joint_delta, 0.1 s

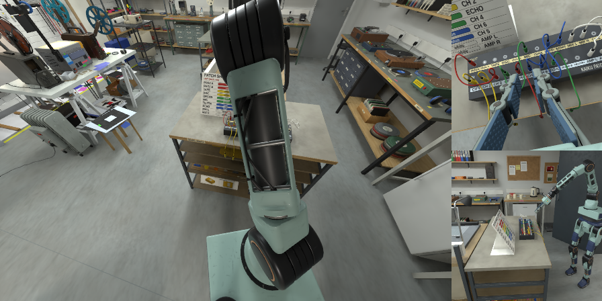R joints -19 33 -39 111 -101 -11 118, 642 -161 1090, 60 -24 -77, -36 -93 1, 22. Torso joints 461. Base. Camera -4 123 1593, 64 -10 -76, -16 -99 0

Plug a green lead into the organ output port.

R520483527523535513452514 B500500500
